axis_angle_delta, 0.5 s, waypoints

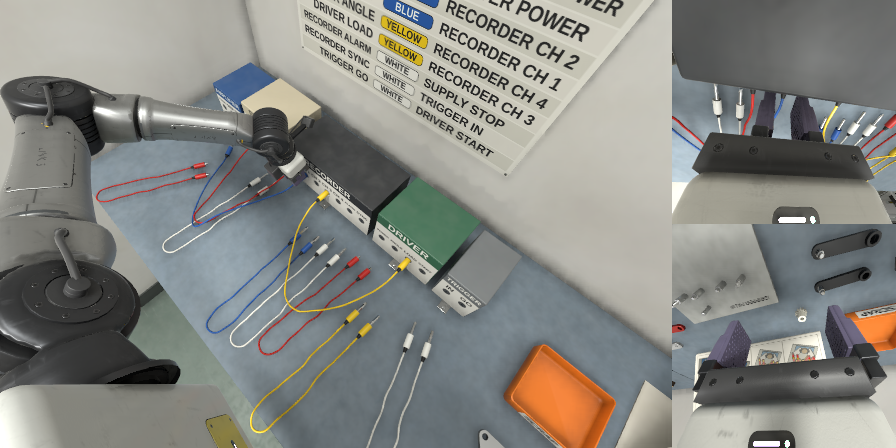R 356 -446 957, 0 0 -100, 0 100 0, 94. L 421 474 903, 21 2 -98, 9 -100 -1, 22. Base. Head 50 62. Camera 202 49 1513, 30 36 -88, 77 -64 0

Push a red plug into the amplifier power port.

right position: 0.0 0.0 0.0
left position: -4.7 0.0 1.8; rotation: -0.70 0.69 0.19 0.1; gripper: 2.5
base: 0.0 0.0 0.0
